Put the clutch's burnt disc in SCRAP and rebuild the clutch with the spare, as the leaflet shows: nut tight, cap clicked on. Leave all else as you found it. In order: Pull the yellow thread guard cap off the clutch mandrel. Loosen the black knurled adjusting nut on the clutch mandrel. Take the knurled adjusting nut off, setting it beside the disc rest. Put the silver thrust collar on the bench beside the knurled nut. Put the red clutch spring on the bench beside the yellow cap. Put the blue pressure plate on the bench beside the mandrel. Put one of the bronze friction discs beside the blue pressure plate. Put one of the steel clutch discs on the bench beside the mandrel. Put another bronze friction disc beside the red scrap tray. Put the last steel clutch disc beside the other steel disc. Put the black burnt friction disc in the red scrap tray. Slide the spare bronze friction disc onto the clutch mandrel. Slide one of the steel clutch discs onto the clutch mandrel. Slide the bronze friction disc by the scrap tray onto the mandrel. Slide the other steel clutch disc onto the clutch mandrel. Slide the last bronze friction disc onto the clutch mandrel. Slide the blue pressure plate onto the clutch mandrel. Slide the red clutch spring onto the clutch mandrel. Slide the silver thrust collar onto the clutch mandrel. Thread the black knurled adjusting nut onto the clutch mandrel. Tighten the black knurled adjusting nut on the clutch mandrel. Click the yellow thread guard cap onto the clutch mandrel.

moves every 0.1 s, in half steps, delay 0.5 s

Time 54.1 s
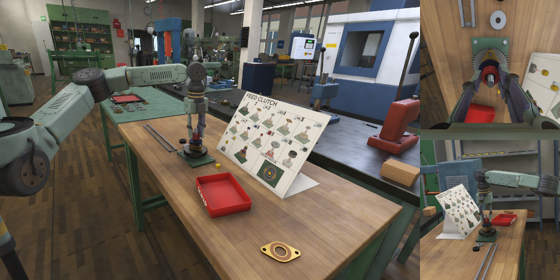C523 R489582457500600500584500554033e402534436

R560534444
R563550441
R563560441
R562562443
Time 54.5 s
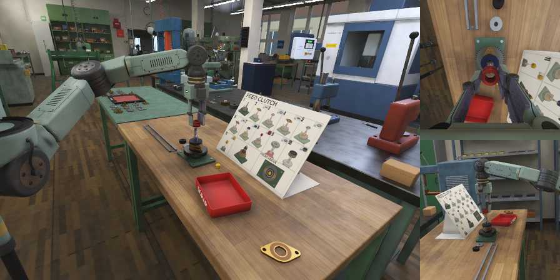C523 R490569457500600500584500554033e405529433

R559570446
R555576448
R547580456
R539578465
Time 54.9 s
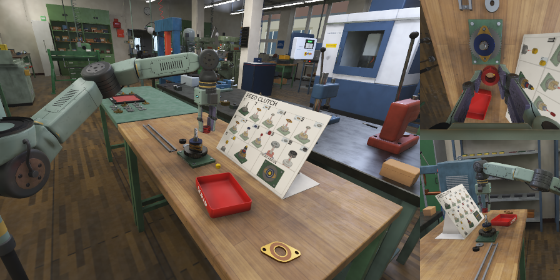C523 R502574446500600500584500554033e414530432

R525570478
R511560488
R505542494
R502526499
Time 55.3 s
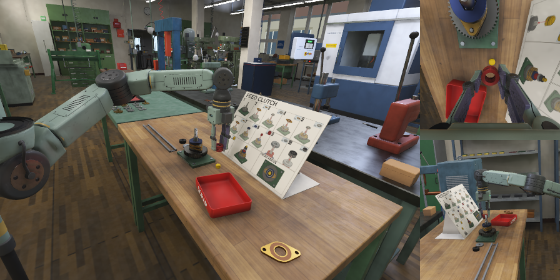C523 R514588435499600500584500554033e424536431

R500512500
hold
hold
R500502500500500500535
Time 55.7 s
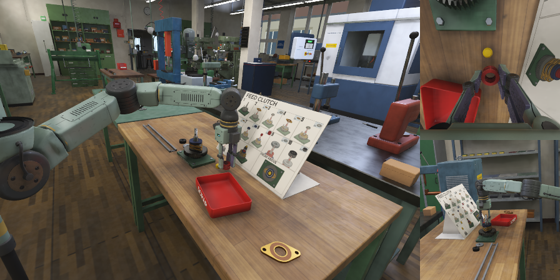C523 R520603430500600500584500554033e430543431

hold
hold
hold
hold
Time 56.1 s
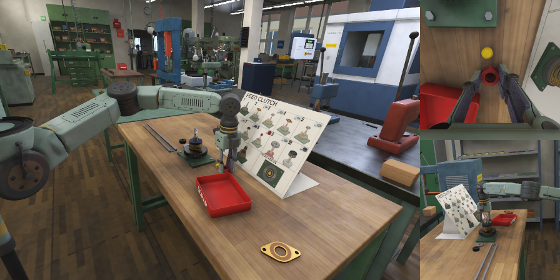C523 R520607430500600500584500554033e430544431

hold
hold
hold
R498488501
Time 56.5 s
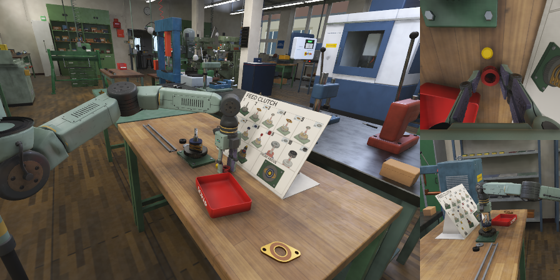C523 R520607430500600500584500554044e430544432

R497470503
R486448515
R468428531
R451424546
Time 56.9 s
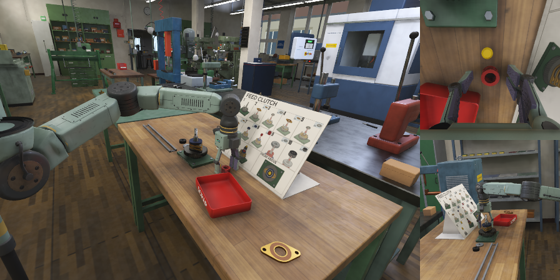C523 R520607430500600500584500554068e430544432

R438430557
R430444565
R424454572
R423466570e436494516
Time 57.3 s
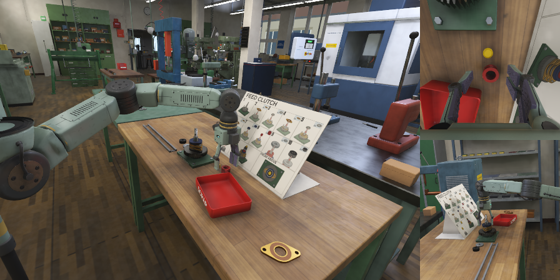C523 R519601431500600500584500554068e428541431

R426482567
R443504553
R463526536
R484538515
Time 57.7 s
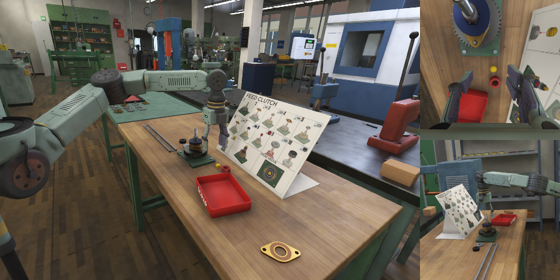C523 R507587442501600500584499554068e417535433

R494536506
R498522501
R500508500
hold
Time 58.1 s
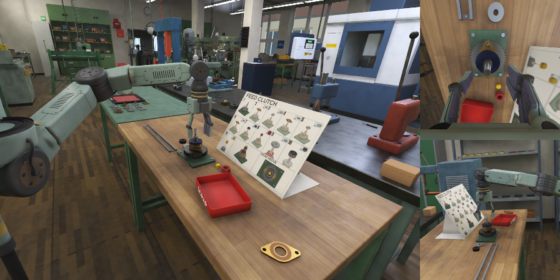C523 R492583455501600500584499554068e404534436

hold
hold
R500500500500500500482
hold
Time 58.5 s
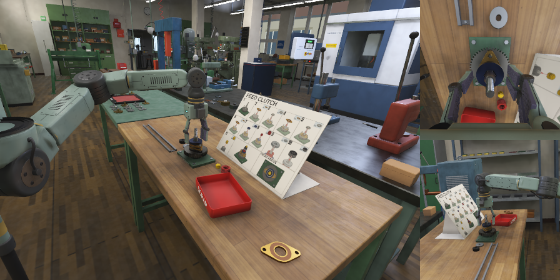C523 R489589457500600500584500554068e401537438

hold
hold
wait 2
R500496500
R500480500500500500492
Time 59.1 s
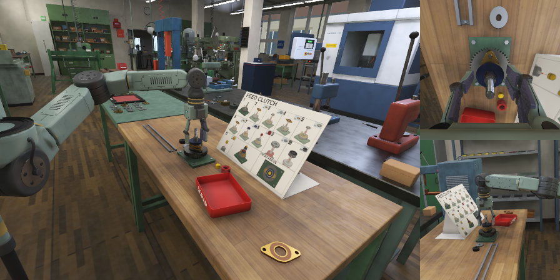C523 R489589457500600500584500554062e401537438

R500458500
R502430499
R501412498
R502416493
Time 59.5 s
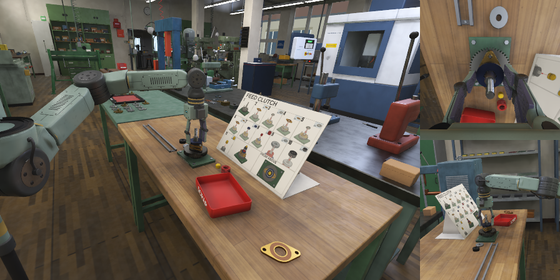C523 R489589457500600500584500554055e401537438

R502438485
R510474457
R518508430
R522542414e501520510
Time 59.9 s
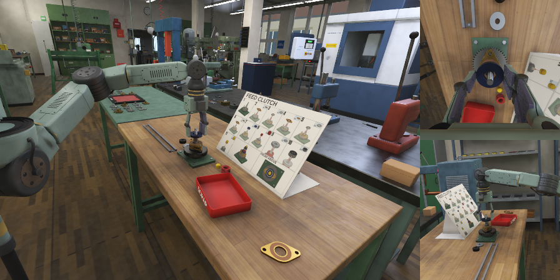C523 R490579457500600500584500554055e402534436

R521564412e508544520
R518578421
R516586430
R514592443
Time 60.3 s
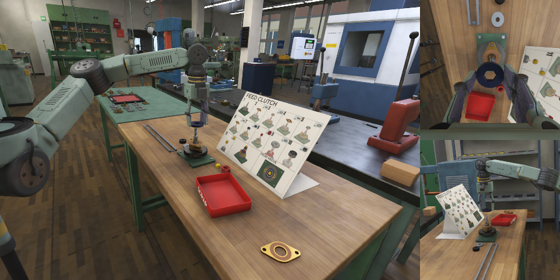C523 R491569451500600500584500554055e404527433

R510594459
R506588473
R502570487
R501546496
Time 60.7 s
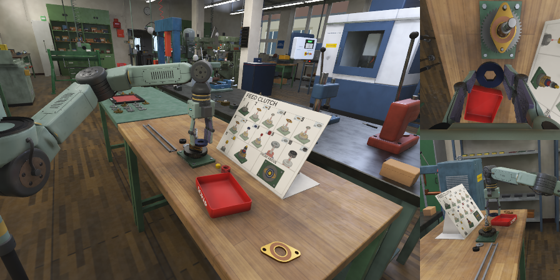C523 R495583434500600501584500554055e406534436

R500530500
R500514500
hold
hold
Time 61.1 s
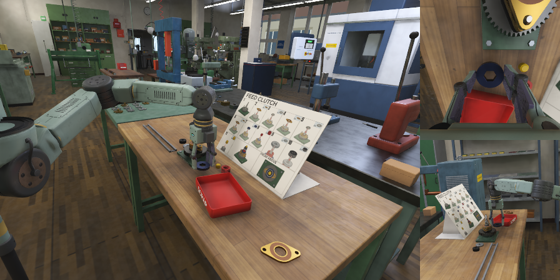C523 R498602426500600500584500554055e408541438

R500498500
hold
hold
hold
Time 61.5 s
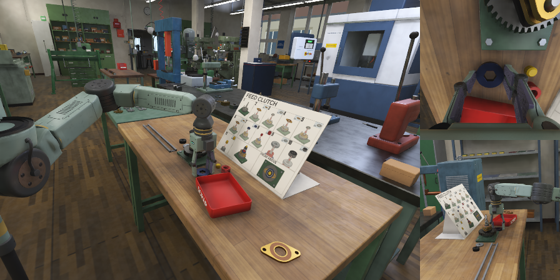C523 R498608425500600500584500554055e408544439

R500500500500500500513
hold
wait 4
R500494500
R500480500
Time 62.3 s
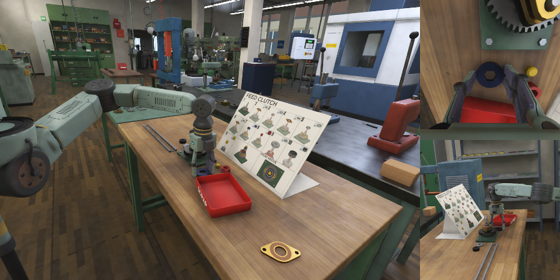C523 R498608425500600500584500554059e408544439

R498458507
R495434518
R492422536
R486426557
